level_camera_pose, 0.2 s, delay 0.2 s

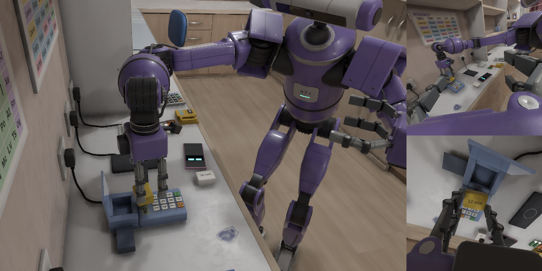R -101 537 615, 1 100 0, -41 0 91, 54. L 321 326 614, -82 7 56, 56 -3 83, 128. Camera 640, 4 53 85, 100 -7 0
R475634404501600500459500591054 L580581404418507556556497583128

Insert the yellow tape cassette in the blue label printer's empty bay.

R468635402500600500472500596046
